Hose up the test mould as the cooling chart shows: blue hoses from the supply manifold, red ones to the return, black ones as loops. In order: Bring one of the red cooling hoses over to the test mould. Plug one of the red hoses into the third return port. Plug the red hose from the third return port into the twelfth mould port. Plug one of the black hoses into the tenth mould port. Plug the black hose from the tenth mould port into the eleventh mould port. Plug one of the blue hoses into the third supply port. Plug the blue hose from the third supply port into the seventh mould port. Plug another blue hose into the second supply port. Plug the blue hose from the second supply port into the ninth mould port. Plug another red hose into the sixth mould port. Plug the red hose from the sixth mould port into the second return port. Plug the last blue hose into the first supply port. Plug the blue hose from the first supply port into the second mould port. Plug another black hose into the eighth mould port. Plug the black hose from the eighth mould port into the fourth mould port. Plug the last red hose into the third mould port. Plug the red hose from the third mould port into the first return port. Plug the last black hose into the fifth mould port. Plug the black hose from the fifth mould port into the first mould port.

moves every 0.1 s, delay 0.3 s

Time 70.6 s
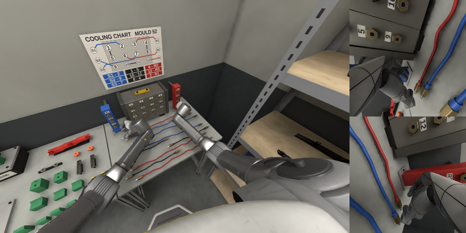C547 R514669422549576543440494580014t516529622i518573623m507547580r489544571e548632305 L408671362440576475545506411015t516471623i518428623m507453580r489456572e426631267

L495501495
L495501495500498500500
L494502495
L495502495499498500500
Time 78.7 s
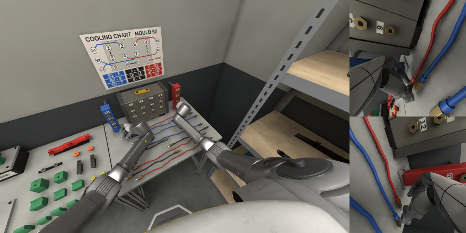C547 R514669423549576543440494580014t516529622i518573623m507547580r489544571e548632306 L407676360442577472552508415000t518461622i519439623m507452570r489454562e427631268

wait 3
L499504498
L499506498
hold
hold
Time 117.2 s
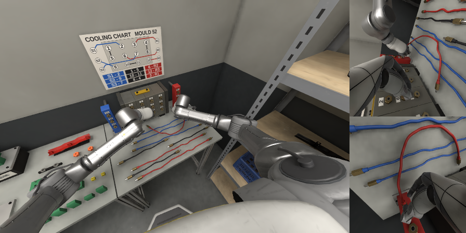C547 R504657419516537592446581476012t516531622i518571624m507547580r489543571e572607326 L447644375469577556414503449000t519456620i520443621m507452571r489455564e392618267

R470487472496500498500 L470499482
R470490473495499500500 L470500482t500501500m500500502
R471494475493498503500 L471500483m500500502
R472497478492498507500 L471500483m500500502
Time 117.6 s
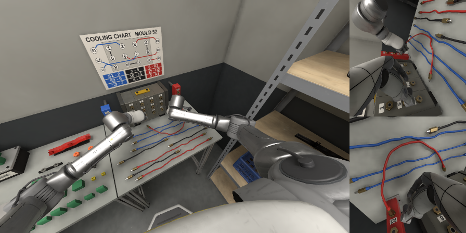C547 R495651407516541590448581473012t516531622i518571624m507547580r489543571e571608327 L435643368469577556414503449011t517468622i518429624m507453577r489457571e383617260

R473500481491497510500 L471500483
R473503482491496512500 L471500483
R474504483491495512500 L473500485
R475506483490495513500 L477500487
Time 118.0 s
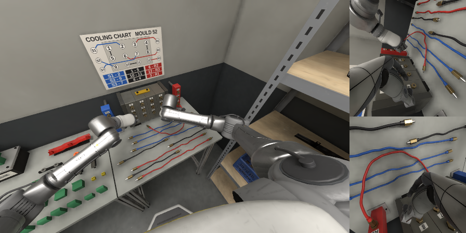C547 R483650397511550586444575464012t516531622i518571624m507547580r489543571e565608328 L423643361469577556414503449012t516469622i518429624m507453579r489457571e374615251

R475506483490495513500 L483500489
R476507485491495513500 L488499492
R478508486490495513500e493508494 L493499495
R481509487490494513500
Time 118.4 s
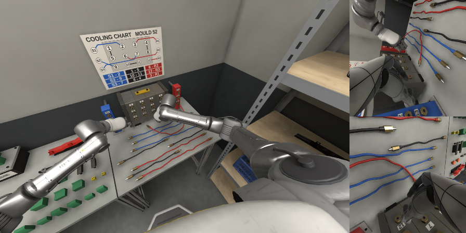C547 R471653390496562579436559451012t516531622i518571624m507547580r489543571e563611327 L412644356469577556414503449012t516469622i518429624m507453580r489457571e367612242

R483510489490494511500
R486511492489493511500
R486513494489493511500
R487513496489493511500
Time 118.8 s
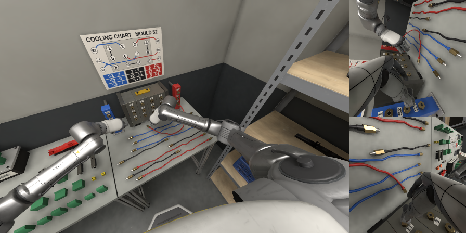C547 R461657384479570569431539439012t516531622i518571624m507547580r489543571e561614324 L410644354469577556414503449012t516469622i518429624m507453580r489457571e365610239

R487514497489493510500
R488516497490494510500
R489518497491495509500
R491520498492497507500
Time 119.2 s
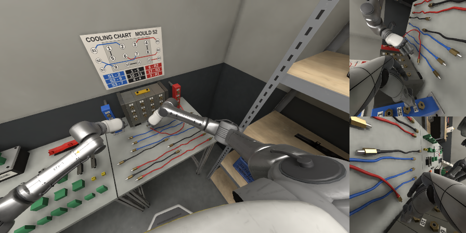C547 R455662381462575554433519428012t517531622i518571624m507547580r489543571e558615324 L410644354469577556414503449012t516469622i518429624m507453580r489457571e364610239

R492517500494498505500
R495514500496499504500
R497507500
R500502499
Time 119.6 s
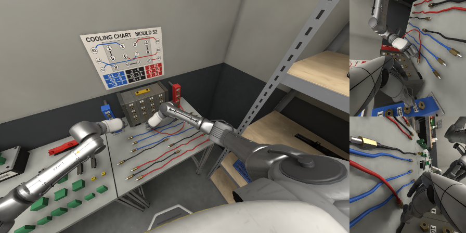C547 R450670381451576542436502423012t517531622i518571624m507547580r489543571e552615324 L410644354469577556414503449012t516469622i518429624m507453580r489457571e365610239

R501499498500500500500
hold
hold
hold
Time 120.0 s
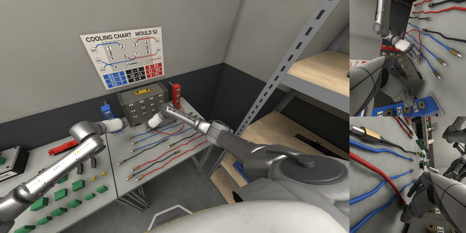C547 R448673381448576540437498422012t517531622i518571624m507547580r489543571e548616324 L410644354469577556414503449012t516469622i518429624m507453580r489457571e365610239

R501499500
R502499500 L502499500
hold
L502499499
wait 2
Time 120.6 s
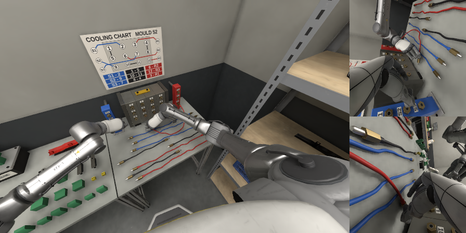C547 R449674381448576540437498422012t517531622i518571624m507547580r489543571e548616324 L410644354469577556414503449012t516469622i518429624m507453580r489457571e365610239

hold
R501502499
R500504499
R500505499
R501504500
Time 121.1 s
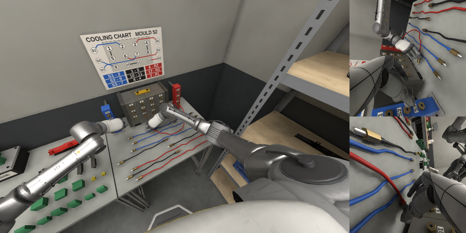C547 R449674381448576540437498422012t517531622i518571624m507547580r489543571e548616324 L410644354469577556414503449012t516469622i518429624m507453580r489457571e365610239

R501504500
R501503500
R501502499
R502502499
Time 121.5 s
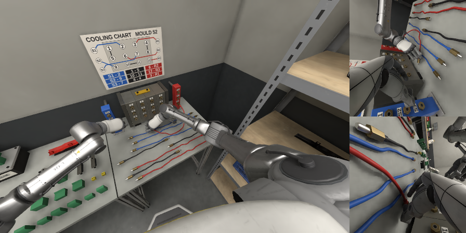C547 R449676381448576540437498422012t517531622i518571624m507547580r489543571e547616323 L410644354469577556414503449012t516469622i518429624m507453580r489457571e365610239

R502502499
hold
R501499499t500499500
hold
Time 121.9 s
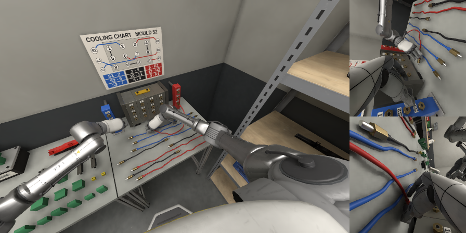C547 R449677381448576540437498422012t517531622i518571624m507547580r489543571e546616323 L410644354469577556414503449012t516469622i518429624m507453580r489457571e365610239

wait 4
Rt500502500i500498500
Rt501505500i501495500
hold
Rt501505500i501495500
Rt501505500i501495500
Rt501505500i501495500
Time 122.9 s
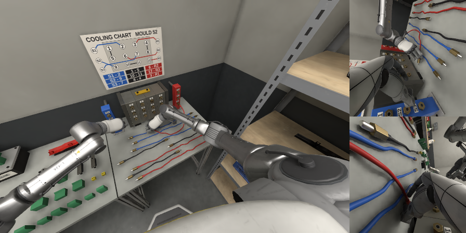C547 R449677381448576540437498422010t517532622i518570624m507547580r489543571e546616323 L410644354469577556414503449012t516469622i518429624m507453580r489457571e365610239

Rt501505500i500495500
Rt500501500i500499500
Rt500503499i500497499
Rt500506498i501494497m500500497r500500497
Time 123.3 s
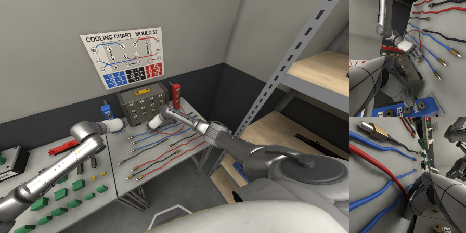C547 R449677381448576540437498422002t518538622i519565624m507547580r489543571e546616323 L410644355469577556414503449012t516469622i518429624m507453580r489457571e365610239

Rt500508497i501492496
Rt500507497m500500496r500500497
Rt501508497i502492497m500500497r500500497
Rt500508497m500500497r500500497
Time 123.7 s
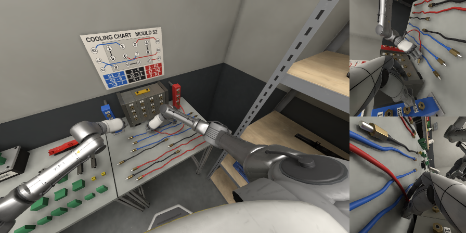C547 R449677381448576540437498422000t518539623i519564624m507547579r489543570e546616323 L410644355469577556414503449012t516469622i518429624m507453580r489457571e365610239

Rt500508497i501493497m500500497r500500497
Rt501507498i501493497m500500497r500501497
hold
Rt500507498m500500497r500501497
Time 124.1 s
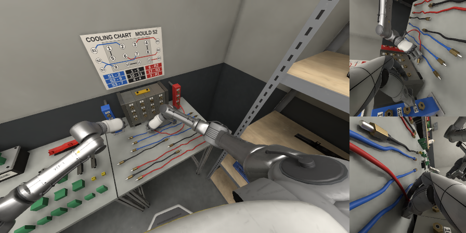C547 R449677381448576540437498422000t518540622i519563623m507547575r489543566e546616323 L410644354469577556414503449012t516469622i518429624m507453580r489457571e365610239

hold
R501499499t501507497m500500497r500501498
R501496499
R501493499t501507498m500501498r500502499
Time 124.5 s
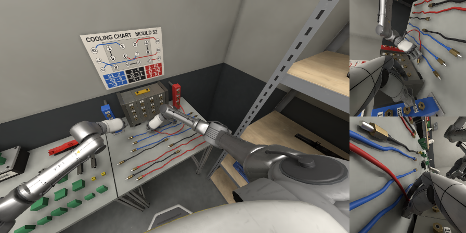C547 R449677381448576540437498422000t518540622i519563623m507547571r489544563e546616323 L410644354469577556414503449012t516469622i518429624m507453580r489457571e365610239

R501490499t500504499i500496499
R501489499t500503499i500497499m500501501r500500501
R501489498t500503499m500500503r500499502
R501491498m500499503r500499503
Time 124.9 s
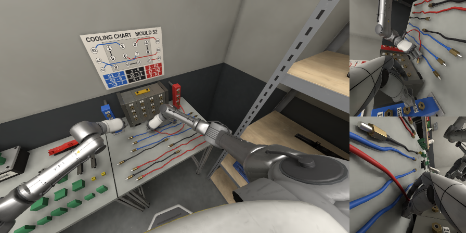C547 R449676381449576540437498422000t518540622i519563623m507548568r489546561e546616323 L410644354469577556414503449012t516469622i518429624m507453580r489457571e365610239

R501494499m500499503
hold
hold
hold
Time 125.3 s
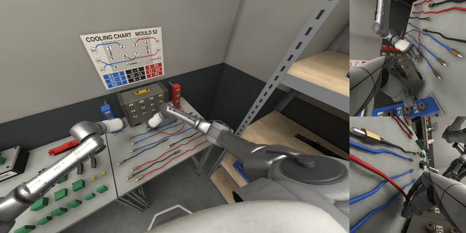C547 R449673381449576540437498422000t518540622i519563624m507548570r489545562e548616324 L410644354469577556414503449012t516469622i518429624m507453580r489457571e365610239

R505494499501502499500
R509488500502504498500
R514482501504507496500
R517479502505508495500
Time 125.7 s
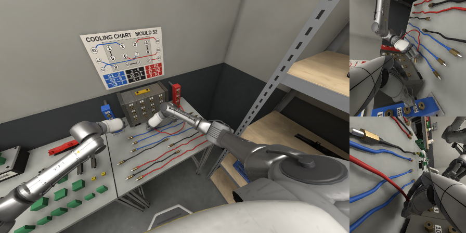C547 R449672381449576540437498422000t518540622i519563624m507547572r489545564e548615324 L410644354469577556414503449012t516469622i518429624m507453580r489457571e365610239

R519479503506509495500
R519480505506509495500
R519485507505509495500t500504499
R520489511505508495500
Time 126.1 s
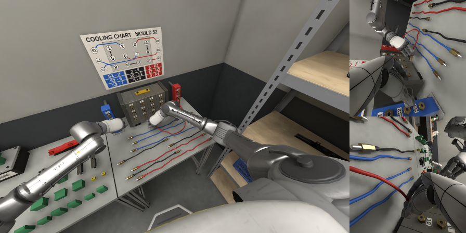C547 R455665383458576549430506429000t518540622i519563624m507547572r489545564e556616324 L410644354469577556414503449012t516469622i518429624m507453580r489457571e365610239

R521493514505508494500
R523496516505508494500
R524498517505508494500
R524500518505507494500
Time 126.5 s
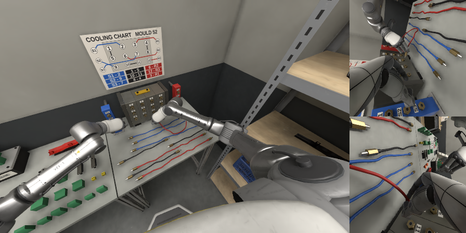C547 R463660387470575559423517439000t518540622i519563624m507547572r489545564e563615323 L410644354469577556414503449012t516469622i518429624m507453580r489457571e365610239

R521501516504507494500
R518501513504506495500
R514500509503505496500
R511499506502503497500
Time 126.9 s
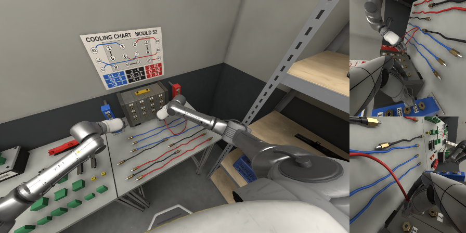C547 R473659395483573566419527449000t518540622i519563624m507547572r489545564e567614323 L410644354469577556414503449012t516469622i518429624m507453580r489457571e365610239

R506499502
hold
hold
hold
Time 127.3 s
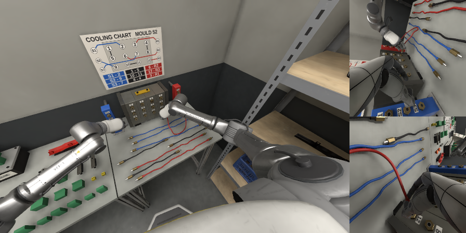C547 R478660399491571569417533455000t518540622i519563624m507547572r489545564e568613324 L410644354469577556414503449012t516469622i518429624m507453580r489457571e365610239

R501499499
hold
R500499501
R499498503500501500500
R499498504
R499498503
R498498503
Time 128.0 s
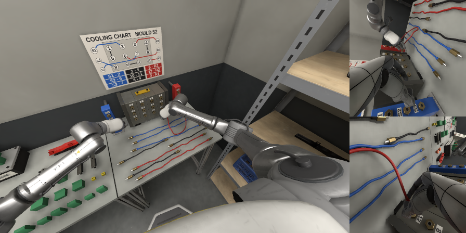C547 R478660399491571569417533455000t518540622i519563624m507547572r489545564e568613324 L410644354469577556414503449012t516469622i518429624m507453580r489457571e365610239

R498498503
R499499503
R499499501
R499499501
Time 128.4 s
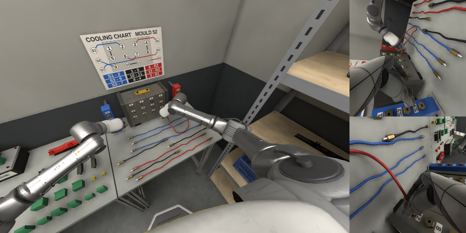C547 R477660401492571569417533456000t518540622i519563624m507547572r489545564e567612325 L410644354469577556414503449012t516469622i518429624m507453580r489457571e365610239

hold
R500499501
R499499501
R499499501
